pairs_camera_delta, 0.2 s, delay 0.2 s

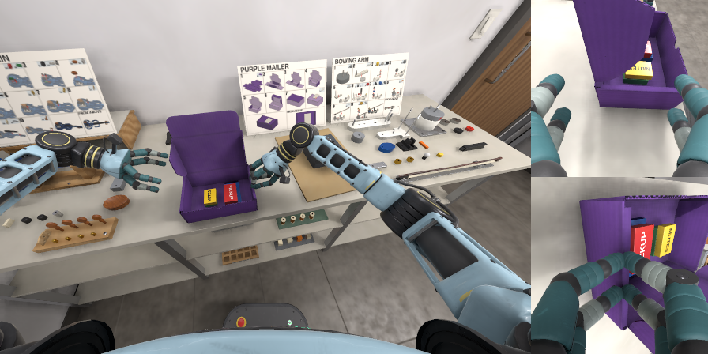R -34 15 596, -64 58 50, -74 -29 -60, 0, tips 18 -2 129, 19 9 131, -19 9 132, -19 -4 129. L -330 -17 550, 84 24 49, 20 70 -69, 100, tips 19 58 131, 19 -58 131, -19 -58 131, -19 58 131. Base. Head 0 50. Camera 547, 0 -64 -77

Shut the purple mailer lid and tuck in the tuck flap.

R: position x=+0 y=+6 z=+7 rotation rx=-0.4 ry=+0.7 rz=-0.5 thumb thumb_x=+0 thumb_y=+2 thumb_z=-1 index index_x=+0 index_y=-9 index_z=-3 middle middle_x=+0 middle_y=-12 middle_z=-5 ring ring_x=+0 ring_y=+4 ring_z=-2 | L: position x=+19 y=-15 z=+16 grip=-23 thumb thumb_x=+0 thumb_y=-11 thumb_z=+0 index index_x=+0 index_y=+12 index_z=+0 middle middle_x=+0 middle_y=+12 middle_z=+0 ring ring_x=+0 ring_y=-11 ring_z=+0 | base forward=+0 left=+0 turn_left=+0.0
